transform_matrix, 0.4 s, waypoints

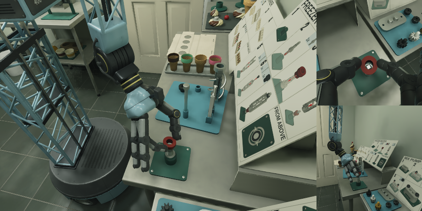R 605 -347 118, 53 -42 -73, -62 -79 0, 30, tips 0 -28 175, 30 108 170, 0 25 177, -30 108 170. Camera 655 -671 588, -15 69 -71, 99 13 -8
matrix: 0.576 -0.618 0.534 0.605 -0.451 -0.786 -0.423 -0.347 0.682 0.003 -0.732 0.118; gripper: 0.030; thumb: 0.000 -0.028 0.175; index: 0.030 0.108 0.170; middle: 0.000 0.025 0.177; ring: -0.030 0.108 0.170

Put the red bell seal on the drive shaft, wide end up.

matrix: 0.576 -0.618 0.535 0.606 -0.450 -0.786 -0.423 -0.347 0.682 0.003 -0.731 0.107; gripper: 0.016; thumb: 0.000 -0.022 0.174; index: 0.030 0.109 0.170; middle: 0.000 0.016 0.175; ring: -0.030 0.109 0.170
